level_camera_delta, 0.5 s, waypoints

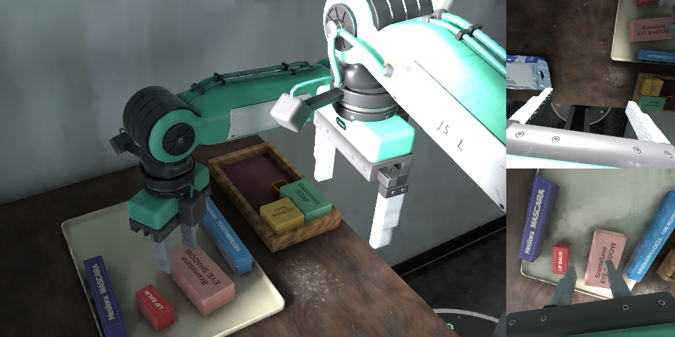R -104 532 514, 0 100 0, 51 0 86, 44. L 109 380 445, 0 100 0, -39 0 92, 110. Camera 620, 0 60 80, 100 0 0

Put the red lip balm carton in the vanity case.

R460512466500533500495 L500500500
